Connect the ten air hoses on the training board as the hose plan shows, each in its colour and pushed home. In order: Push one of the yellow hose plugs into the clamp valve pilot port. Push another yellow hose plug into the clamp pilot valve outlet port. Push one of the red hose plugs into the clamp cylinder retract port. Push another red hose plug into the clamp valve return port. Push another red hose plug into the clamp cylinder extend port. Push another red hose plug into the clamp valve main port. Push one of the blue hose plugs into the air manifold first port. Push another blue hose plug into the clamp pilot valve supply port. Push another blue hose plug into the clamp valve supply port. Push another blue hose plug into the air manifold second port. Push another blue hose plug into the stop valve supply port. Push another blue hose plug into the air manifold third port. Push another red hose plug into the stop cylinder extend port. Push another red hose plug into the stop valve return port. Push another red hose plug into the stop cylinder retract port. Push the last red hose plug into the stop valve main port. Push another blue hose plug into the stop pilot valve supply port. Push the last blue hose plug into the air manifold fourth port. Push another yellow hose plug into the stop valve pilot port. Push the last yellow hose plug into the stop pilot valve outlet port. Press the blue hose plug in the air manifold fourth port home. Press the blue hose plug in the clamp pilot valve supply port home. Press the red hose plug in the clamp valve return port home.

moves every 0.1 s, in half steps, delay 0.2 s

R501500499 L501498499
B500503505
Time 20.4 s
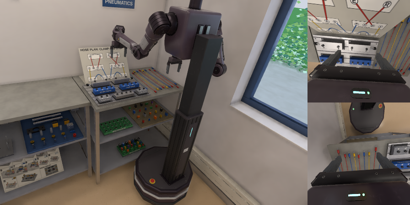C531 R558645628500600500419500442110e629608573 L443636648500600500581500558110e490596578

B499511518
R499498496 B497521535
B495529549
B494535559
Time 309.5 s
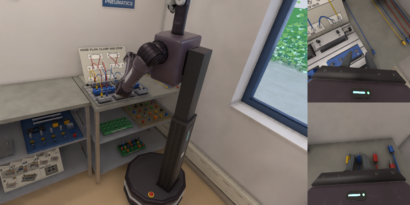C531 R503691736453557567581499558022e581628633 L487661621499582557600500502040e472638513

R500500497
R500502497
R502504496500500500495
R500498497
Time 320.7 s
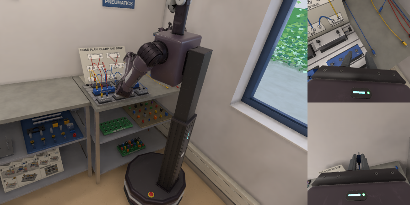C531 R512596723425536556566548557013e600615637 L487661621499582557600500502040e472638513

hold
hold
hold
hold
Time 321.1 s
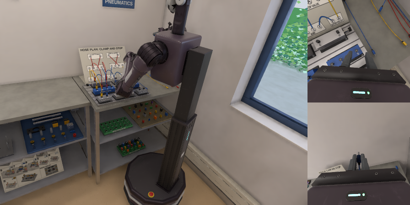C531 R512596723425536556566548557013e600615637 L487661621499582557600500502040e472638513

hold
hold
hold
hold
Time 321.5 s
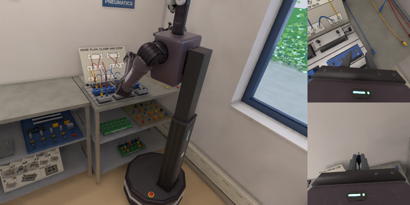C531 R512596723425536556566548557013e600615637 L487661621499582557600500502040e472638513

hold
hold
hold
hold
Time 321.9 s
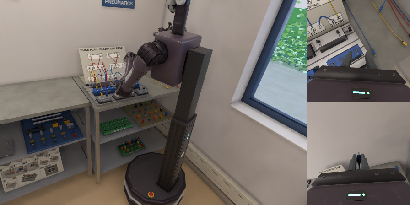C531 R512596723425536556566548557013e600615637 L487661621499582557600500502040e472638513

hold
hold
hold
hold
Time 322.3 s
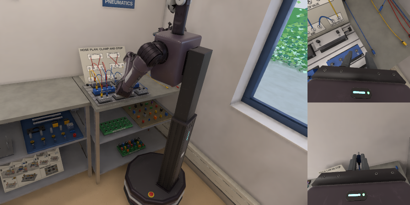C531 R512596723425536556566548557013e600615637 L487661621499582557600500502040e472638513

hold
hold
hold
hold
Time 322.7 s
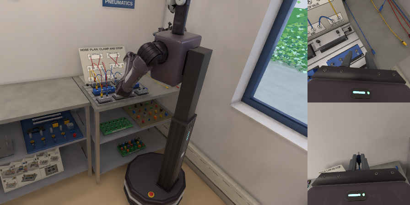C531 R512596723425536556566548557013e600615637 L487661621499582557600500502040e472638513

hold
hold
hold
hold
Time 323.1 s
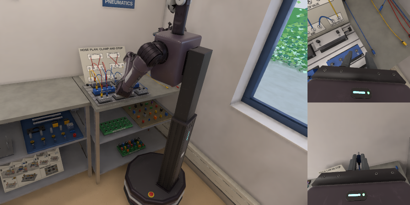C531 R512596723425536556566548557013e600615637 L487661621499582557600500502040e472638513

hold
hold
hold
hold
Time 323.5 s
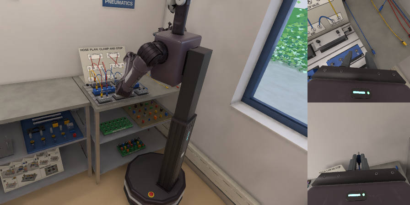C531 R512596723425536556566548557013e600615637 L487661621499582557600500502040e472638513

hold
hold
hold
hold
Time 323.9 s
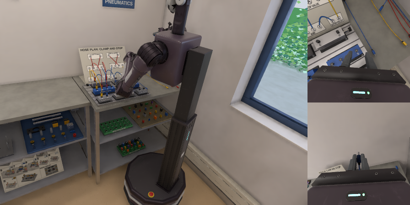C531 R512596723425536556566548557013e600615637 L487661621499582557600500502040e472638513

hold
hold
hold
hold
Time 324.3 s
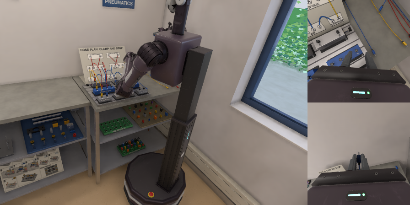C531 R512596723425536556566548557013e600615637 L487661621499582557600500502040e472638513

hold
hold
hold
hold
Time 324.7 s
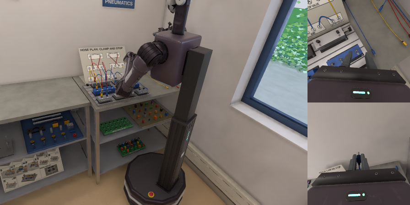C531 R512596723425536556566548557013e600615637 L487661621499582557600500502040e472638513

hold
hold
hold
hold
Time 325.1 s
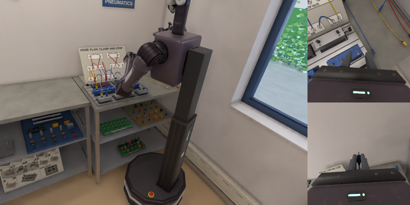C531 R512596723425536556566548557013e600615637 L487661621499582557600500502040e472638513

hold
hold
hold
hold
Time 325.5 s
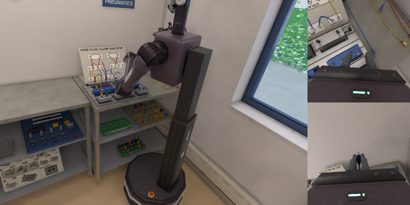C531 R512596723425536556566548557013e600615637 L487661621499582557600500502040e472638513

hold
hold
hold
hold
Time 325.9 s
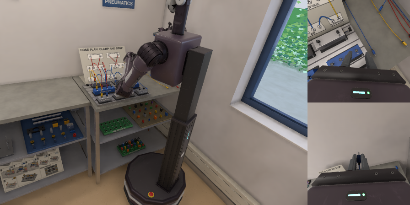C531 R512596723425536556566548557013e600615637 L487661621499582557600500502040e472638513

hold
hold
hold
hold
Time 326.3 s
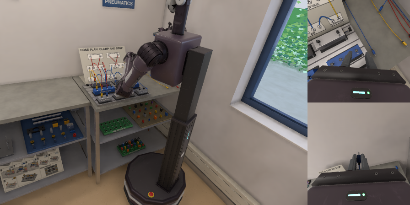C531 R512596723425536556566548557013e600615637 L487661621499582557600500502040e472638513

R498496491
R495494486
R490490477
R486486472
R486484470
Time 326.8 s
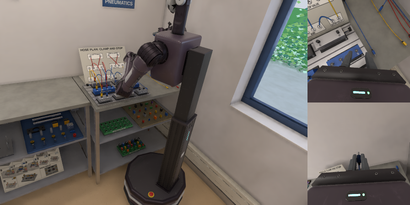C531 R512596722425536556566548557013e600615637 L487661621499582557600500502040e472638513

R486482470
R486482470
R486484472
R490488480e491502502
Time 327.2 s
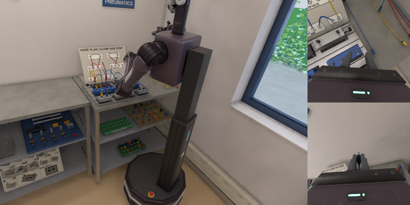C531 R508593716426536556566548557013e599615637 L487661621499582557600500502040e472638513

R494490484
R496488490
R499480493499500501500
R499478493500498503500
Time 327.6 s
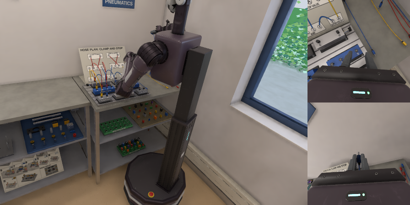C531 R506591712426536556566548557013e598616638 L487661621499582557600500502040e472638513

R493480490498498504500
R491482484497498506500
R490482477495498507500
R486482470493498510500
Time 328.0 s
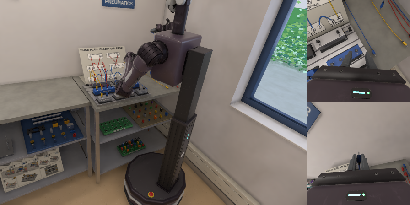C531 R505587711424535556565550557013e598614639 L487661621499582557600500502040e472638513

R479480462491498514500
R477482454488496516500
R474480448485494519500
R469478442485494522500
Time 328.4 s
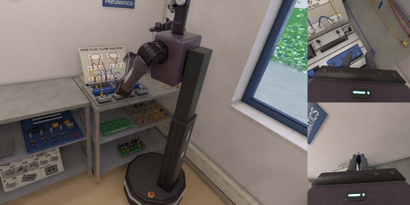C531 R501583705421532553560558555013e596614639 L487661621499582557600500502040e472638513

R463480439483494523500
R462482437482494525500
R462484437483494526500
R463488439485494525500
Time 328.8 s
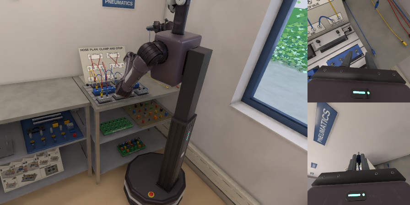C531 R494579694415524546547573549013e593619638 L487661621499582557600500502040e472638513

R466494439483494523500
R470498441485496522500e470544465
R473500446486496521500
R475498452486496518500
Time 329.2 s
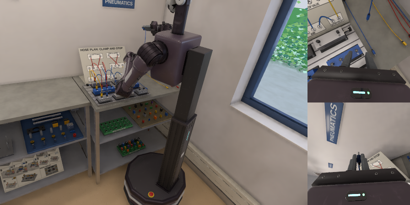C531 R486577681409513540530586541013e588627632 L487661621499582557600500502040e472638513

R478496458489496515500
R483498467492496512500
R488500473494498508500
R492500480497498506500
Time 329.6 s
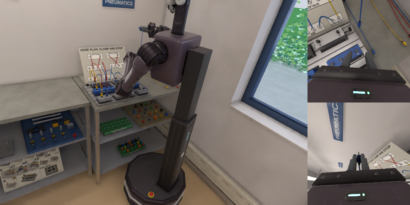C531 R480577671407504536517593532013e582635625 L487661621499582557600500502040e472638513

R495498486498498504500
R496496490
R497496494499500501500
hold
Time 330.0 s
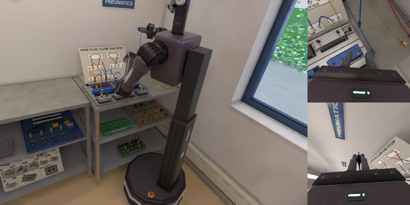C531 R478577667406501535512595529013e581637622 L487661621499582557600500502040e472638513

R502498496
hold
hold
hold
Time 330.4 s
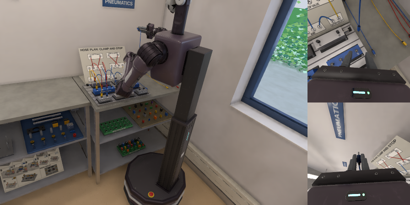C531 R477577667406500535511595529013e581637621 L487661621499582557600500502040e472638513

hold
hold
hold
hold
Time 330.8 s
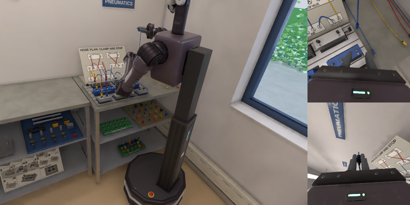C531 R477577667406500535511595529013e581637621 L487661621499582557600500502040e472638513

hold
hold
hold
hold
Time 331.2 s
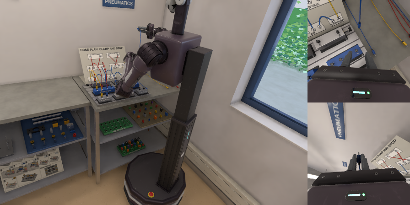C531 R477577667406500535511595529013e581637621 L487661621499582557600500502040e472638513

hold
hold
hold
hold
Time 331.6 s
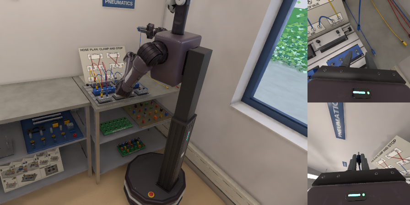C531 R477577667406500535511595529013e581637621 L487661621499582557600500502040e472638513

hold
hold
hold
hold
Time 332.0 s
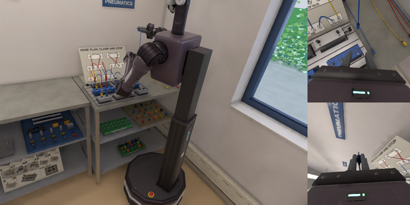C531 R477577667406500535511595529013e581637621 L487661621499582557600500502040e472638513

hold
hold
hold
hold
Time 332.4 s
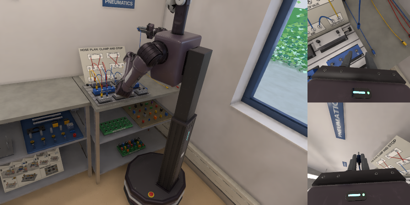C531 R477577667406500535511595529013e581637621 L487661621499582557600500502040e472638513

hold
hold
hold
hold
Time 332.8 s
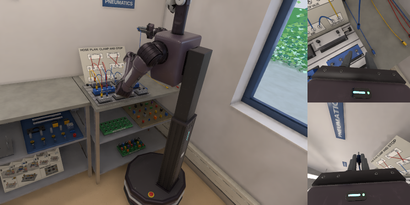C531 R477577667406500535511595529013e581637621 L487661621499582557600500502040e472638513

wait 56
L500500500500500500494
L498508510
L496516522
L494524538500500500504
L492526551
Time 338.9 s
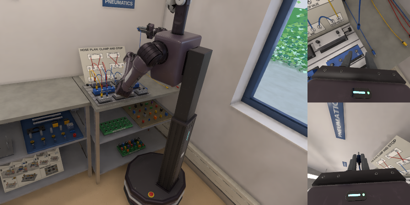C531 R477577666406500535511595529013e581637621 L487662622499582557600500502040e472638514

L491526555
L492524556
L495520548
L497514538503500500494
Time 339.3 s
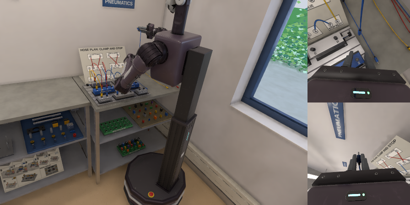C531 R477577667406500535511595529013e581637621 L485668633499582557600500502034e470634520

L499508531
L499502528
L499502525
L500500524
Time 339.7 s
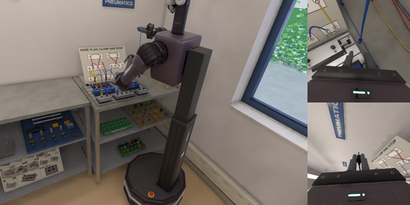C531 R477577667406500535511595529013e581637621 L484672643499582557600500502032e470630527

L500500521
L501498518
L501498513
L502498509
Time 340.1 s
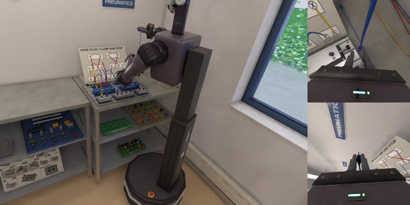C531 R477577667406500535511595529013e581637621 L484673649499582558600500502028e471628532

hold
hold
L500498497500500500472
hold
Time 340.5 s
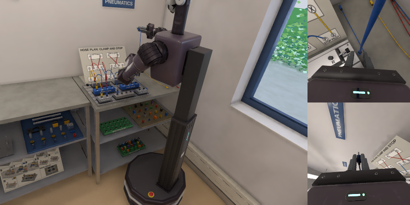C531 R477577667406500535511595529013e581637621 L484673651499582558600500502028e472626534

hold
hold
hold
hold
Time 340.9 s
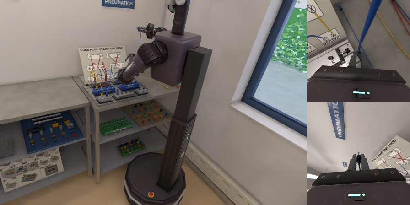C531 R477577667406500535511595529013e581637621 L484673651499582557600500502011e472626534

hold
hold
hold
hold
L502496496
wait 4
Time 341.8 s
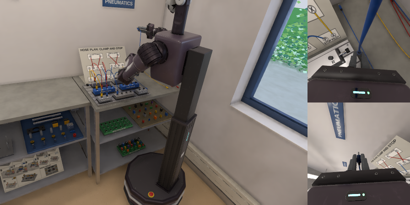C531 R477577667406500535511595529013e581637621 L484672651499582557600500502011e472626534

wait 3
R503500489499498499500 L502494490
R506504483496494496500 L502490485501500501500
R510506475493492495500 L500486476503498503500
R513508469492488494500 L500482467504498502500
R513510461489486491500 L502474460504498502500
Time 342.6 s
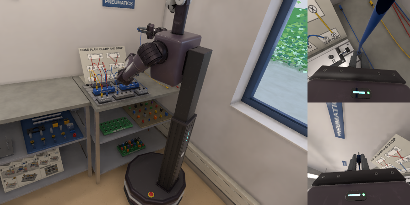C531 R478577665406502533512595528013e581637622 L484671650499582558600500502011e471627533

R513514455485484489500 L501470453504496502500
R511520450479482486500 L501468448504496502500
R505524446477480483500e521472529 L498468445504494502500
R495526445475482485500e527466532 L502468443503492500500
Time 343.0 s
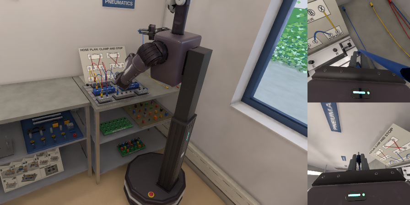C531 R481580658403510523515597520013e585634625 L484666642496580560600502504011e469631525

R487530444474484483500 L505470444501492499500e503518468
R477528448474486483500e519454542 L507474445501490499500
R468526450472488482500e516446547 L505478446501490499500
R461530454472492482500 L507484448500490497500
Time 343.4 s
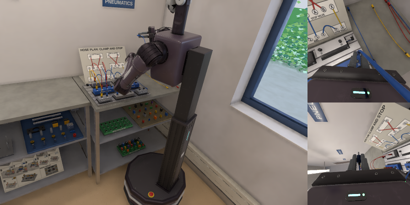C531 R480586646403524506525597504013e589628631 L485660630493578562600502510011e469636516

R455530457472494482500 L509486448499488496500
R451532458471496483500 L509490451499486496500
R448536461471498483500 L508492455499486496500
R445538464472500482500 L506498456496484496500
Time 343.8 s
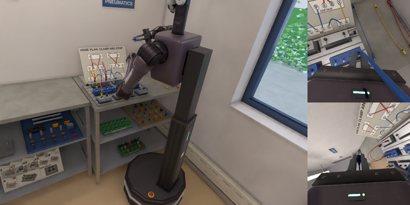C531 R471592637408537493538591486013e588618641 L486656619489578562598499518011e474641509

R443538465472502482500e442482523 L503500456496484496500
R445540464471504480500 L502500458496484496500
R445544464473504479500 L502502458496484496500
R445548461475506479500e432502500 L499504457497484497500
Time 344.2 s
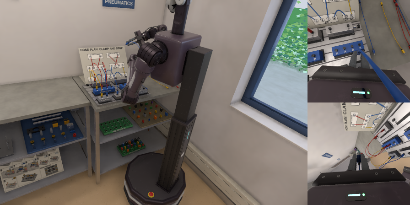C531 R458601630413547483550580466013e576614646 L487655609485580559596496529011e484645504

R449554462475508479500e448494502 L493508457496484498500
R455558463475508479500 L491510457496484498500
R461560463477510478500 L490510460496484498500
R465562462478512476500 L488508460496484498500
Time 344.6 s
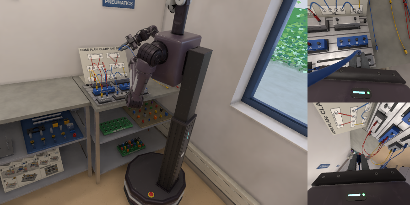C531 R446612623421556477559562449013e563614647 L486656600480582554591495541011e491648498

R471564459478512476500 L482506457497482500500
R479568457481512477500 L479506454499484501500
R485572454483512475500 L478510452499484501500
R492572453484514474500e471506483 L475508452499484501500
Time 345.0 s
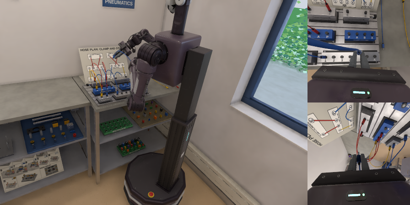C531 R437626615430565472564540434013e551617643 L483658591475583549585495552011e493649491

R501574453484516474500e478500491 L474506454498484504500e487494465
R510578455486516472500 L472504455500486506500
R517580457487516474500 L471504456500486506500
R520568463490514477500 L473502465501488504500
